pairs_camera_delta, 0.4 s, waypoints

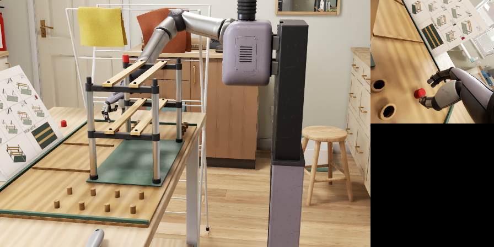R -260 -16 1891, 0 96 27, -98 5 -18, 32, tips 13 17 105, 20 61 105, 5 62 105, -8 33 55. Base. Camera 556, 0 -96 -27

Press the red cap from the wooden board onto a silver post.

position x=+1 y=+14 z=+5 rotation rx=+0.0 ry=+0.0 rz=+0.0 thumb thumb_x=+0 thumb_y=+0 thumb_z=+0 index index_x=+0 index_y=+0 index_z=+0 ring ring_x=+0 ring_y=+0 ring_z=+0 | base forward=+0 left=+0 turn_left=+0.0
